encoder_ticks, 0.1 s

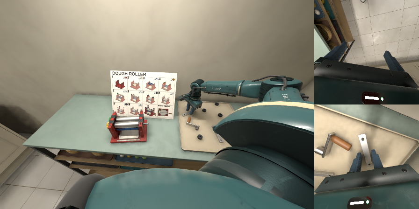R joints 59 76 -82 86 -96 67 -73, 410 -493 31, 1 0 -100, 99 -11 1, 29. L joints 97 102 -84 129 -83 101 -123, 275 419 253, 0 0 -100, -50 87 0, 110. Torso joints 450. Base. Head -31 43. Camera 100 -43 562, 62 -38 -69, -52 -86 0
2714,2907,1119,3021,951,2811,1219,29,3155,3212,1091,3514,1104,3196,651,110,450,0,0,2048,1695,2540

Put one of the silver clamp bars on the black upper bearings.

2748,2898,1057,3009,960,2781,1220,29,3156,3212,1092,3514,1105,3197,651,110,449,0,0,2048,1695,2540
